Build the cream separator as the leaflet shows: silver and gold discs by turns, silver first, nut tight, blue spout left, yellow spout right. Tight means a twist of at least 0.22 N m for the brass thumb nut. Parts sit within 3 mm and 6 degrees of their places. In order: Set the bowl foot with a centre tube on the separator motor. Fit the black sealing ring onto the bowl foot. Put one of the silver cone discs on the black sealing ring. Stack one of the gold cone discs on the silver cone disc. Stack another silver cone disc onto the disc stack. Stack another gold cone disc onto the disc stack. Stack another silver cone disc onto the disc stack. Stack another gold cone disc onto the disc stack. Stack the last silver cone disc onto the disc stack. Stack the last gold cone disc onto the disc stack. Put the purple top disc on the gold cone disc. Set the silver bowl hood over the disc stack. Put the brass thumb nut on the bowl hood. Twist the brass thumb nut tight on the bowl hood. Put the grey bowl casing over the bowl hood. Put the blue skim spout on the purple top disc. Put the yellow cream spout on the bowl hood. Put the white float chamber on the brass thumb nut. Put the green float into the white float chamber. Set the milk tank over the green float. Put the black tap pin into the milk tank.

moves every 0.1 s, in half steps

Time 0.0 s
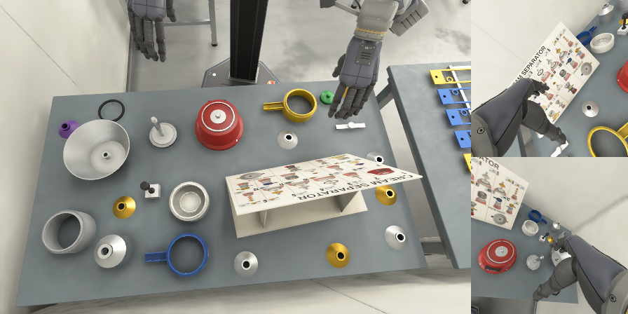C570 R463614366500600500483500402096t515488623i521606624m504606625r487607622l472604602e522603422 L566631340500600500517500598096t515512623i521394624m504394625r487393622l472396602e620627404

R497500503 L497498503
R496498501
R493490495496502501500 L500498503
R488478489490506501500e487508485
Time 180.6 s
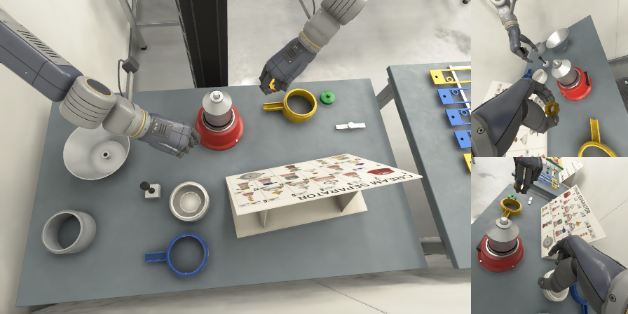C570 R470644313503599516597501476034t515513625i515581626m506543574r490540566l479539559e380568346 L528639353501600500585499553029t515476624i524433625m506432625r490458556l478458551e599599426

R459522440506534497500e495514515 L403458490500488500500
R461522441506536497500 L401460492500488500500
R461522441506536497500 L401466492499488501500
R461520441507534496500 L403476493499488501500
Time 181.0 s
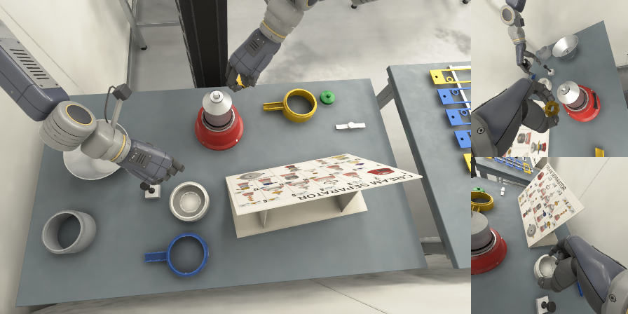C570 R462649299510598520587501451034t515513625i515581626m506543574r490540566l478539560e379572349 L507631350501600500579499561029t515476624i524433625m506432625r490458556l478458551e589608407

R461520441506534495500 L408492493499488501500
R462522445504532496500e506516500 L420510494500490500500
R471518456503526497500 L449524497500492500500
R482512471501520499500 L477530502
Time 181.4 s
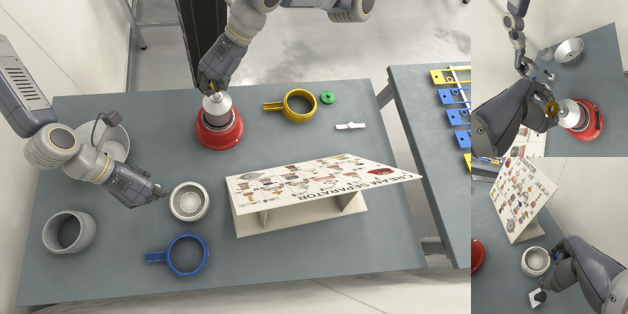C570 R454654287518596521574500433034t515513625i515581626m506543574r490540566l478539560e380576349 L492634348501600501575498566029t515476624i524433625m506432625r490458556l478458551e577613395

R491504487 L493522504499498501500
L500512503
R503498503500500500500
L500500503
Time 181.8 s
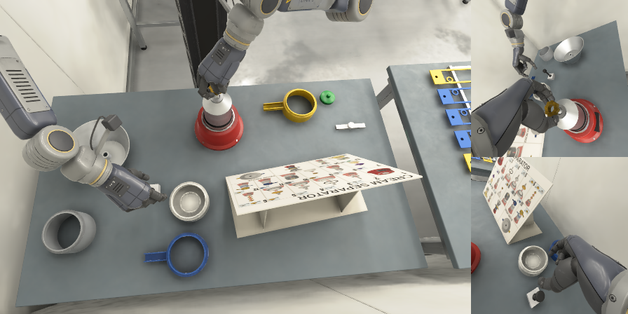C570 R454654286519596520572501431034t515513625i515581626m506543574r490540566l478539560e381576350 L491637348501600500574499567029t515476624i524433625m506432625r490458556l478458551e576614397

hold
hold
hold
hold
L504500504
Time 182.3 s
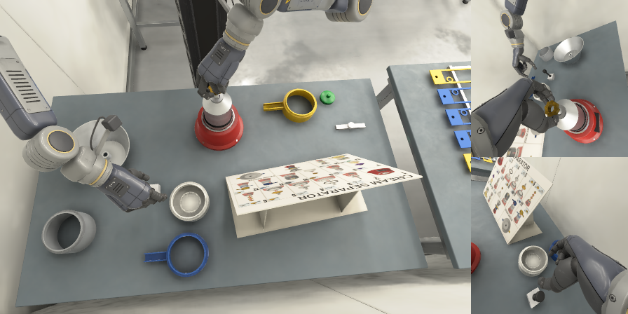C570 R454654286519596520572501431034t515513625i515581626m506543574r490540566l478539560e381577350 L491637348501600500574499567029t515476624i524433625m506432625r490458556l478458551e576614397

R504496504 L504500504
hold
R503498503
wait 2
L500508503
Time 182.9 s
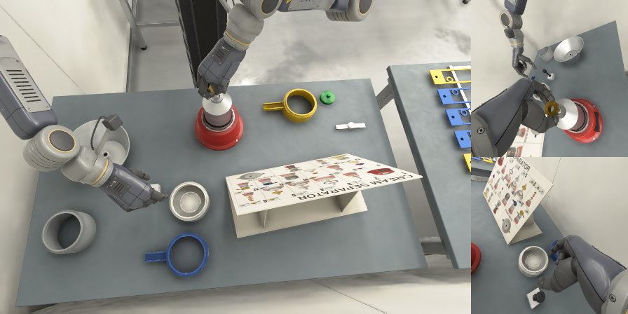C570 R454654286519596520572501431034t515513625i515581626m506543574r490540566l478539560e381576349 L491637348501600500574499567029t515476624i524433625m506432625r490458556l478458551e576614397

L499518501
L501524501
L501524501499506501500
L503516503500544500500
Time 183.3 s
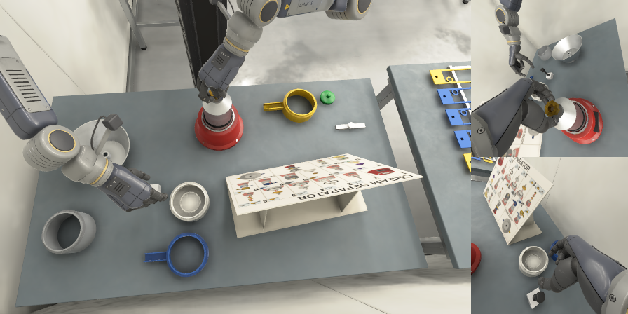C570 R454654286519596520572501431034t515513625i515581626m506543574r490540566l478539560e381576349 L491642348500600500576500565029t515476624i524433625m506432625r490458556l478458551e577614400

L503506506501584499500
L503502503501604499500
L503502503501612501500
L503500503501614501500
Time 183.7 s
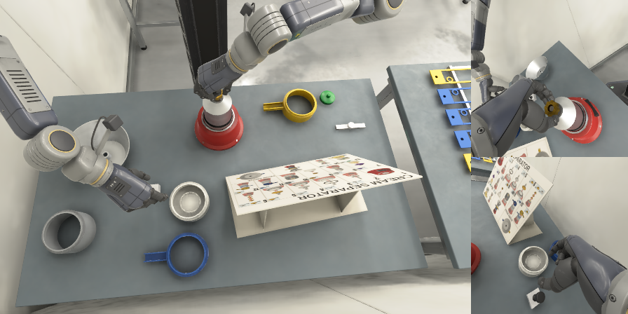C570 R454654286519596520572501431034t515513625i515581626m506543574r490540566l478539560e381576349 L491642348501600500600499499029t515476624i524433625m506432625r490458556l478458551e584600382

L503500503500616500500
L501500504500616500500
L501500504501616501500
L503500503501616501500
